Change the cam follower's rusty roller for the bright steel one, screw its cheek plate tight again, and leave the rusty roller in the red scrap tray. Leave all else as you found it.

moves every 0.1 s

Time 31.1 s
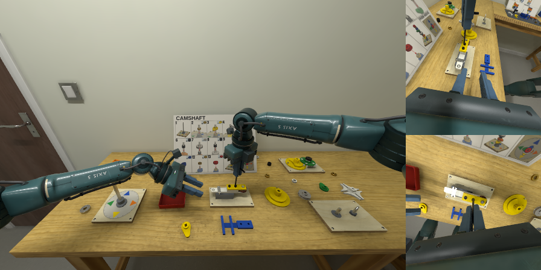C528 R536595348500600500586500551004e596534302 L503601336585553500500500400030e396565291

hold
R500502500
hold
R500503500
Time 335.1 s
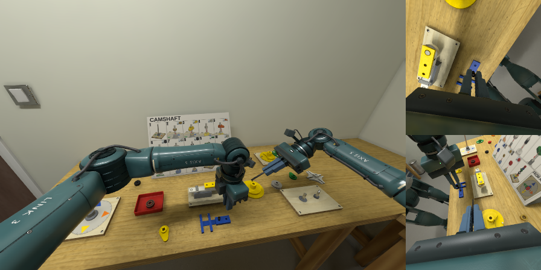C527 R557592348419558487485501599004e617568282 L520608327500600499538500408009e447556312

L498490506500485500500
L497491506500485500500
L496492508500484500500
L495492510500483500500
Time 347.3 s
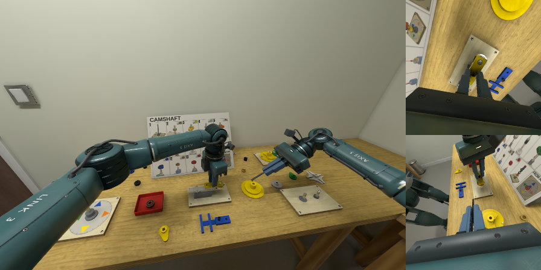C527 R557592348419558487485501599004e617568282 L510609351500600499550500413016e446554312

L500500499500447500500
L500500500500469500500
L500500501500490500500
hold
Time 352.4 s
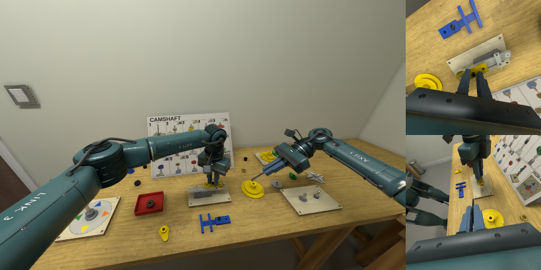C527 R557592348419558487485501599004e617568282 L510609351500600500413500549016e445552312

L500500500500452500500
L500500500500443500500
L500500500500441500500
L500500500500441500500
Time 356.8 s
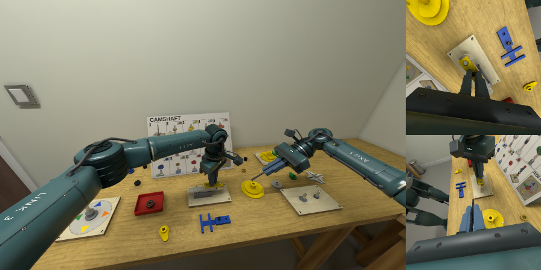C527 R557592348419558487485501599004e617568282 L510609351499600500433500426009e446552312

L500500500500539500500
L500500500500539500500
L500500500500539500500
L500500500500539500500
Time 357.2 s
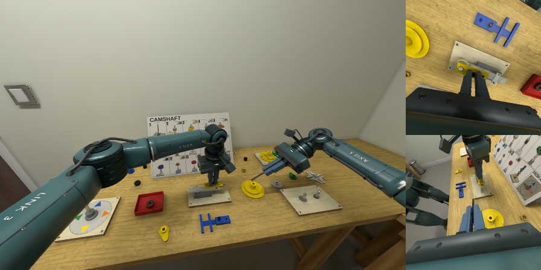C527 R557592348419558487485501599004e617568282 L510609351500600501403500477009e445552312

L500500500500539500500
L500500500500538500500
L500500500500539500500
L500500500500535500500
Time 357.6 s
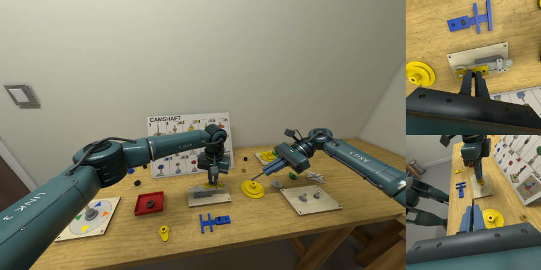C527 R557592348419558487485501599004e617568282 L510609351500600501407500535009e445552312

L500500500500521500500
hold
hold
L500500500500500500508
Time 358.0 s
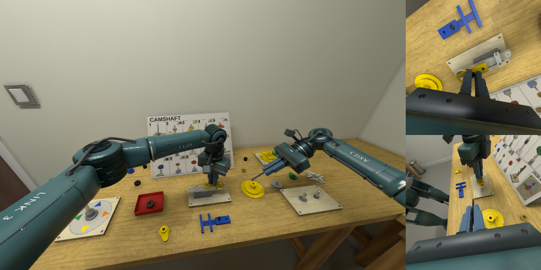C527 R557592348419558487485501599004e617568282 L510609351500600501415500552009e445552312

hold
hold
hold
hold
L500500500500494500500
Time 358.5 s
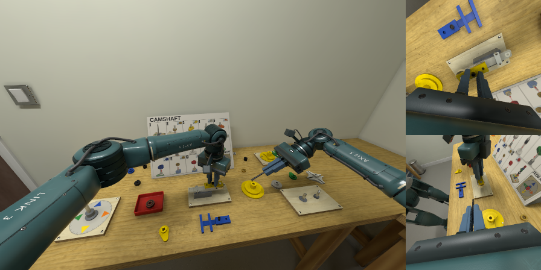C527 R557592348419558487485501599004e617568282 L510609351500600501415500552017e445552312

L500500500500473500500
L500500500500452500500
L500500500500443500500
L500500500500441500500
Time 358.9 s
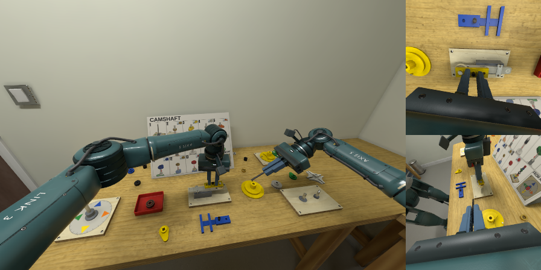C527 R557592348419558487485501599004e617568282 L510609351500600501400500494017e445552312

L500500500500441500500
L500500500500442500500
L500500500500441500500
L500500500500441500500
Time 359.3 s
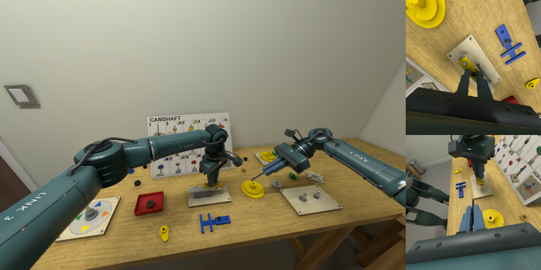C527 R557592348419558487485501599004e617568282 L510609351499600500443500418017e446552312

L500500499500441500500
L500500499500440500500
L500500500500441500500
L500500501500442500500
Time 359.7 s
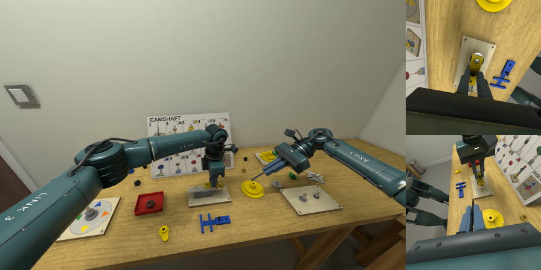C527 R557592348419558487485501599004e617568282 L510609351499600499530499404017e446552312

L500500500500442500500
L500500499500447500500
L500500500500468500500
hold
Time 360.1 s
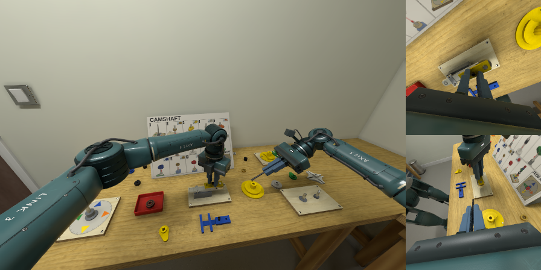C527 R557592348419558487485501599004e617568282 L510609351500600499585499447017e446553312

hold
hold
hold
L500500500500500500496
hold
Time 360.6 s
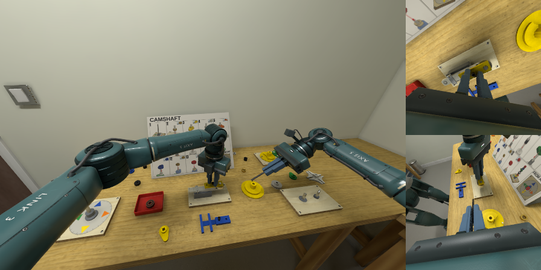C527 R557592348419558487485501599004e617568282 L510609351500600499585499448013e446553312

L500500500500500500497
hold
L500500500500500500497
hold
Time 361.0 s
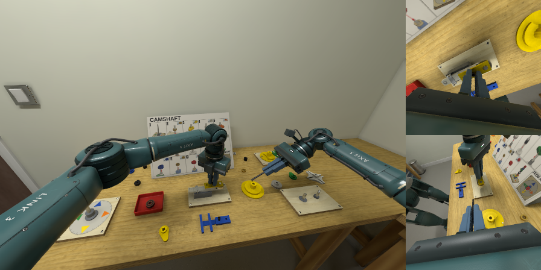C527 R557592348419558487485501599004e617568282 L510609351500600499585499448009e446553312

hold
hold
hold
hold
hold
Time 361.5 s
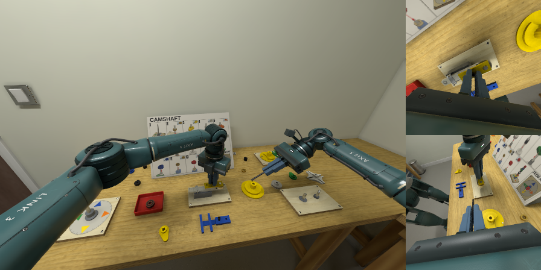C527 R557592348419558487485501599004e617568282 L510609351500600499585499448009e446553312

L500500500500504500500
L500500500500518500500
L500500500500532500500
L500500500500538500500
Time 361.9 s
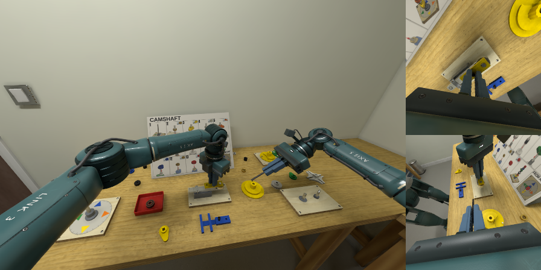C527 R557592348419558487485501599004e617568282 L510609351500600499563499423009e446553312

L500500500500539500500
L500500500500539500500
L500500500500539499500
L500500500500540499500
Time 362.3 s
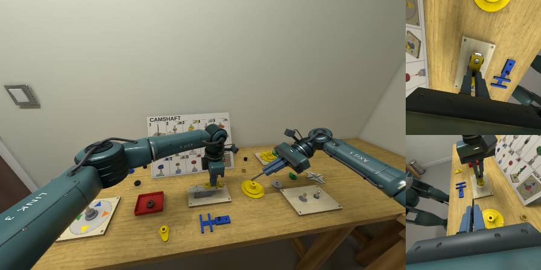C527 R557592348419558487485501599004e617568282 L510609351500600499509499400009e446552312

L500500500500539500500
L500500500500539500500
L500500500500539500500
L500500500500539500500
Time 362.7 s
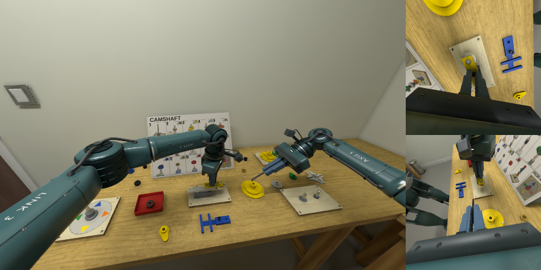C527 R557592348419558487485501599004e617568282 L510609351499600500451499413009e446552312

L500500500500539500500
L500500500500539500500
L500500500500539500500
L500500500500539500500
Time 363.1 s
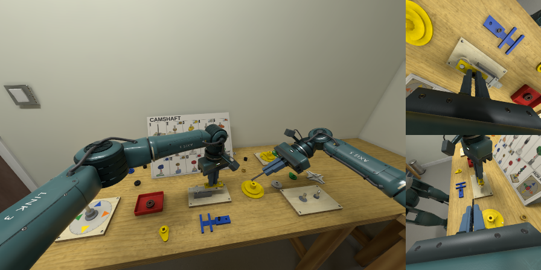C527 R557592348419558487485501599004e617568282 L510610351499600500410499456009e446552312

L500500500500539500500
L500500500500539500500
L500500500500539500500
L500500500500538500500
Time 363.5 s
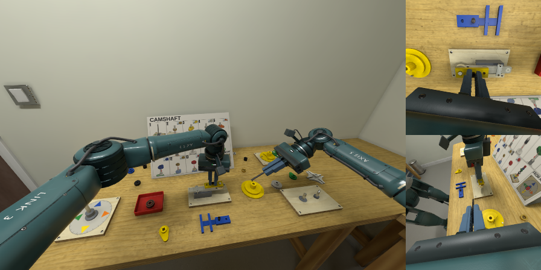C527 R557592348419558487485501599004e617568282 L510610351499600501401499514009e446552312

L500500500500538499500
L500500500500536499500
L500500500500521500500
hold
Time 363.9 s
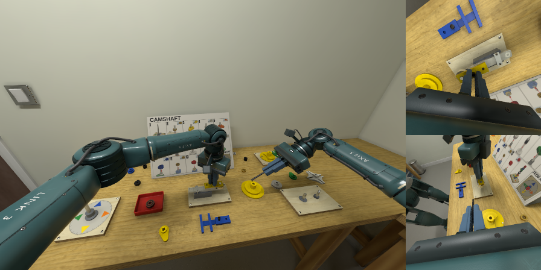C527 R557592348419558487485501599004e617568282 L510610351500600501415500552009e445552312

hold
L500500500500500500508
hold
hold
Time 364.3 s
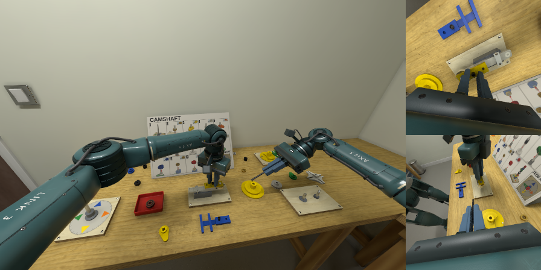C527 R557592348419558487485501599004e617568282 L510610351500600501415500552017e445552312

hold
hold
L500500500500494500500
L500500500500473500500
L500500500500452500500
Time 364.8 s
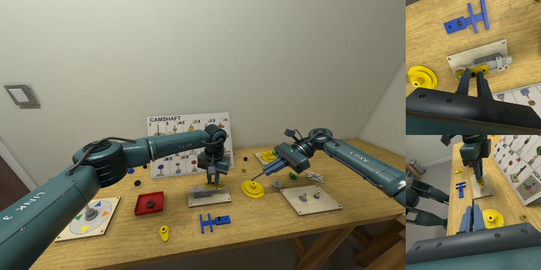C527 R557592348419558487485501599004e617568282 L510610351500600501403500526017e445552312

L500500500500442500500
L500500500500442500500
L500500500500442500500
L500500500500441500500
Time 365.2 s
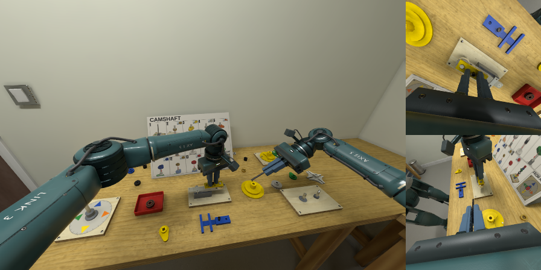C527 R557592348419558487485501599004e617568282 L510610351499600501419500441017e446552312

L500500500500441500500
L500500500500441500500
L500500500500441500500
L500500500500441500500
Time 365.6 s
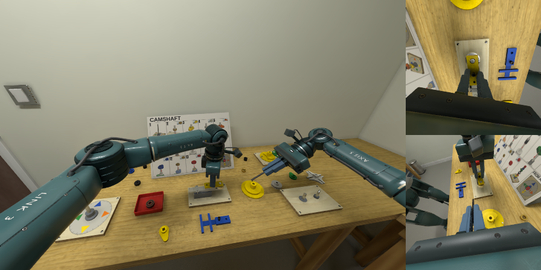C527 R557592348419558487485501599004e617568282 L510610351499600500495500400017e446552312

L500500499500442500500
L500500499500441500500
L500500500500442500500
L500500500500447500500
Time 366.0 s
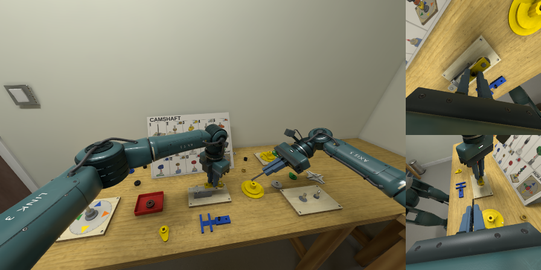C527 R557592348419558487485501599004e617568282 L510610351500600499574500433017e446552312

L500500500500468500500
L500500500500490500500
hold
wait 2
L500500500500500500496
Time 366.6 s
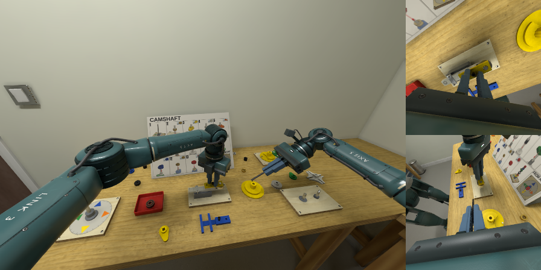C527 R557592348419558487485501599004e617568282 L510610351500600499585500448017e446552312

hold
L500500500500500500497
hold
L500500500500500500497
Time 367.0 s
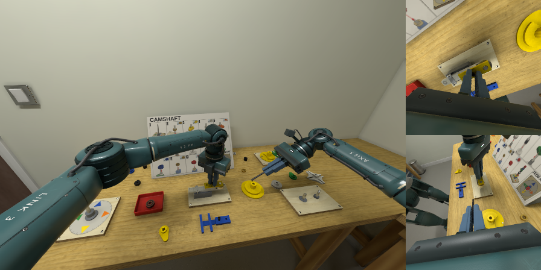C527 R557592348419558487485501599004e617568282 L510610351500600499585500448010e446552312

hold
hold
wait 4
L500500500500504500500
L500500500500518500500
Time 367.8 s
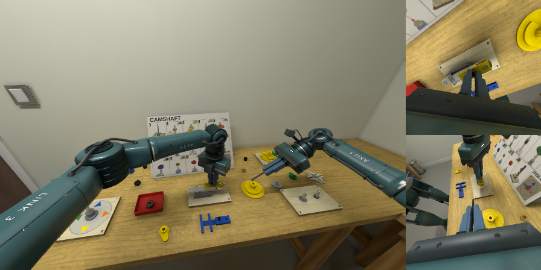C527 R557592348419558487485501599004e617568282 L510610351500600499584500446009e446552312

L500500500500532500500
L500500500500538500500
L500500500500540500500
L500500500500539499500
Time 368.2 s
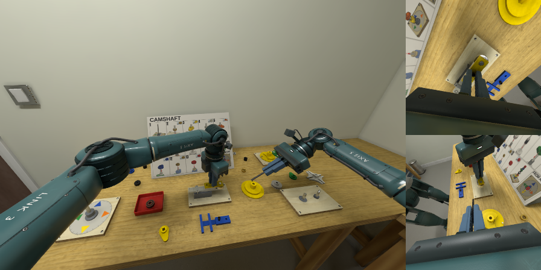C527 R557592348419558487485501599004e617568282 L510610351499600499544500410009e446552312

L500500500500539499500
L500500500500538500500
L500500500500539500500
L500500500500539500500
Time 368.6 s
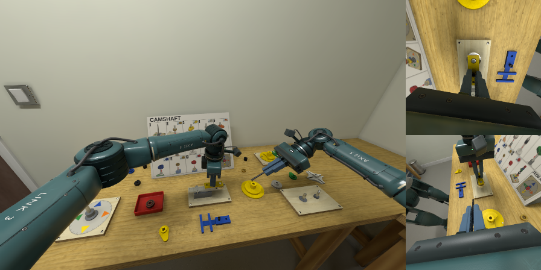C527 R557592348419558487485501599004e617568282 L510610351499600500486500401009e446552312

L500500500500539500500
L500500500500539500500
L500500500500539500500
L500500500500539500500
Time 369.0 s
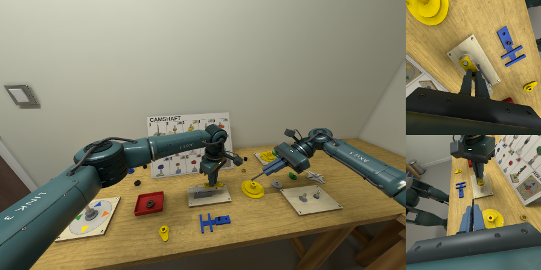C527 R557592348419558487485501599004e617568282 L510610351499600500432500426009e446552312

L500500500500539500500
L500500500500539500500
L500500500500538500500
L500500500500539500500
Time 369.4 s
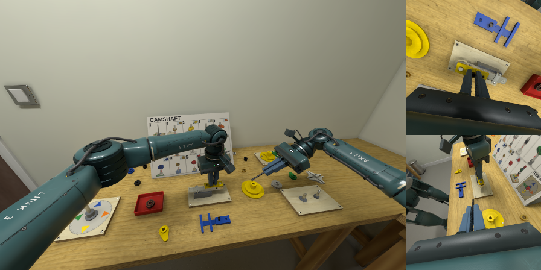C527 R557592348419558487485501599004e617568282 L510610351500600501403500477009e446552312

L500500500500539500500
L500500500500539500500
L500500500500539500500
L500500500500535500500
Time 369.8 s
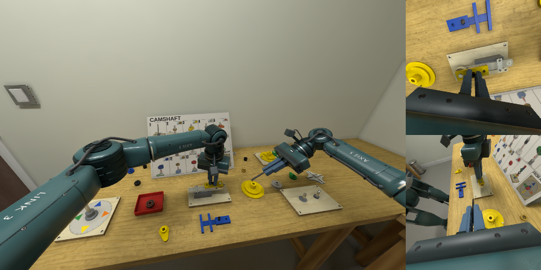C527 R557592348419558487485501599004e617568282 L510610351500600501407500536009e445552312

L500500500500520500500
L500500500500506500500
hold
hold
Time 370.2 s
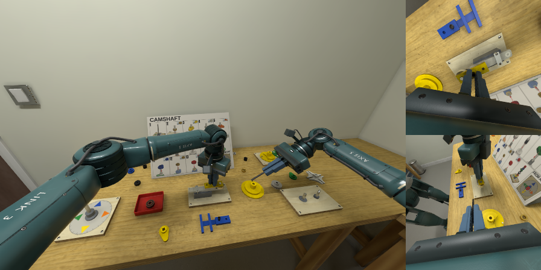C527 R557592348419558487485501599004e617568282 L510610351500600501415500553009e445552312

L500500500500500500508
hold
hold
hold
hold
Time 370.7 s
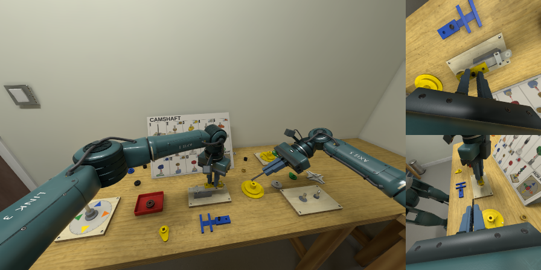C527 R557592348419558487485501599004e617568282 L510610351500600501415500553017e445552312

L500500500500494500500
L500500500500473500500
L500500500500452500500
L500500500500443500500
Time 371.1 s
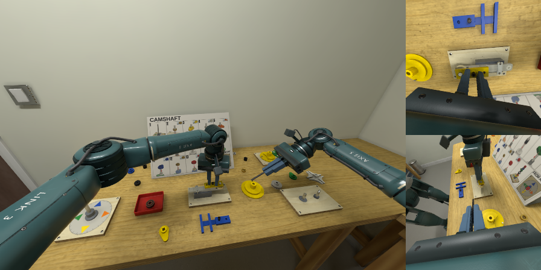C527 R557592348419558487485501599004e617568282 L510610351500600501400500505017e445552312

L500500500500441500500
L500500500500441500500
L500500500500441500500
L500500499500441500500
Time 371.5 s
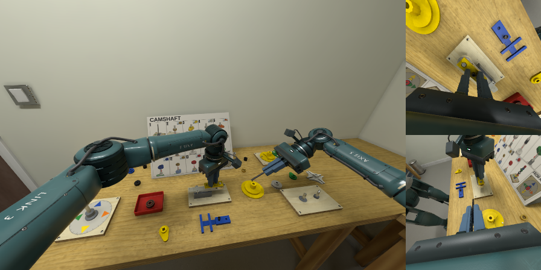C527 R557592348419558487485501599004e617568282 L510610351499600500434500425017e446552312

L500500499500441500500
L500500500500442500500
L500500500500441500500
L500500500500441500500
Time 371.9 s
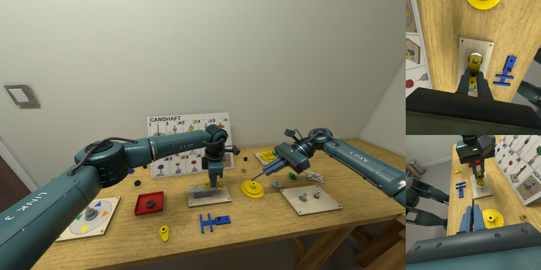C527 R557592348419558487485501599004e617568282 L510610351499600499518500402017e446552312

L500500500500441500500
L500500499500442500500
L500500499500446500500
L500500500500469500500
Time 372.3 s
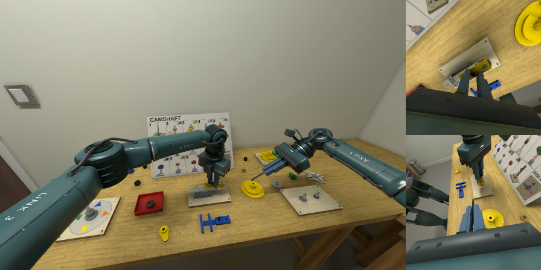C527 R557592348419558487485501599004e617568282 L510610351500600499583499444017e446552312

L500500501500489500500
hold
hold
hold
L500500500500501500496
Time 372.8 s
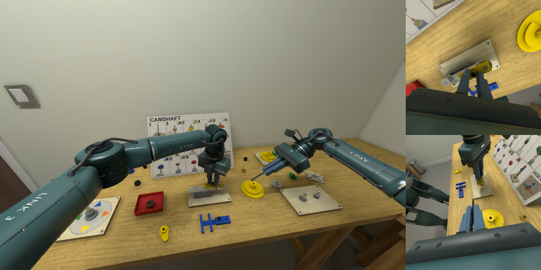C527 R557592348419558487485501599004e617568282 L510610351500600499585499448017e446552312

hold
hold
L500500500500500500497
hold
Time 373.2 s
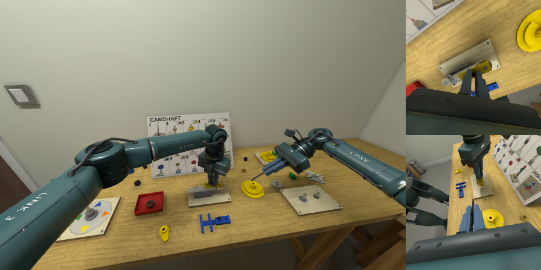C527 R557592348419558487485501599004e617568282 L510610351500600499585499447010e446552312

L500500500500500500497
hold
hold
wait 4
L500500500500504500500
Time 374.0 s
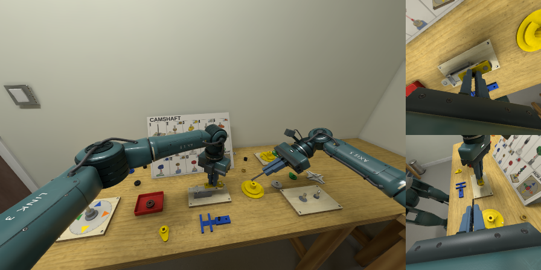C527 R557592348419558487485501599004e617568282 L510610351500600499584499447009e446552312

L500500500500518500500
L500500500500532500500
L500500500500538500500
L500500500500539500500
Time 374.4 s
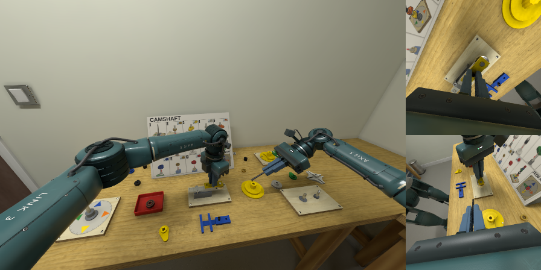C527 R557592348419558487485501599004e617568282 L510610351499600499550499414009e446552312

L500500500500539499500
L500500500500539499500
L500500500500539500500
L500500500500539500500
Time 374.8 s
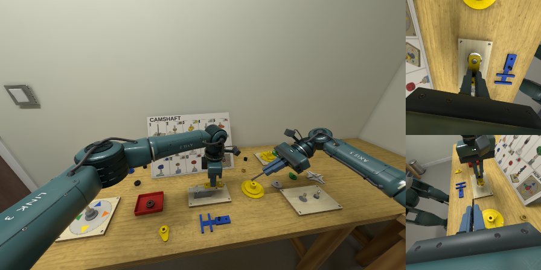C527 R557592348419558487485501599004e617568282 L510610351499600499493499400009e446552312

L500500500500539500500
L500500500500539500500
L500500500500539500500
L500500500500539500500
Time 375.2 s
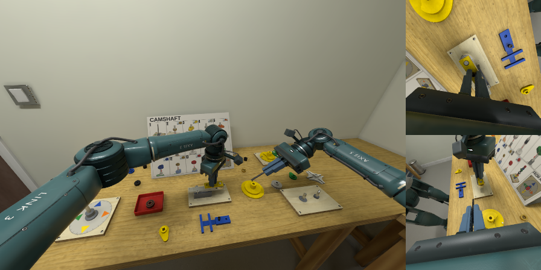C527 R557592348419558487485501599004e617568282 L510610351499600500438499422009e446552312

L500500500500538500500
L500500500500539500500
L500500500500539500500
L500500500500539500500
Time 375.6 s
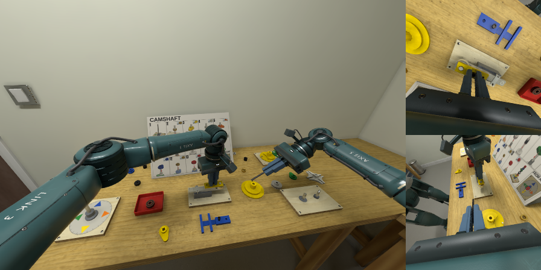C527 R557592348419558487485501599004e617568282 L510610351499600500405499470009e446552312

L500500500500539500500
L500500500500538500500
L500500500500538500500
L500500500500539500500
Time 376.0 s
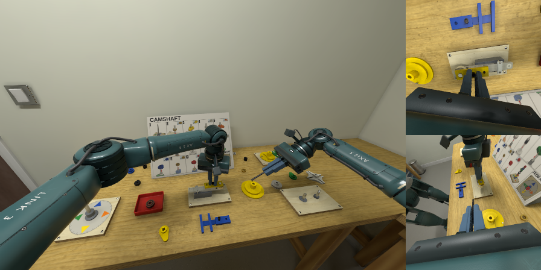C527 R557592348419558487485501599004e617568282 L510610351500600501404499529009e446552312

L500500500500536500500
L500500500500521500500
hold
hold
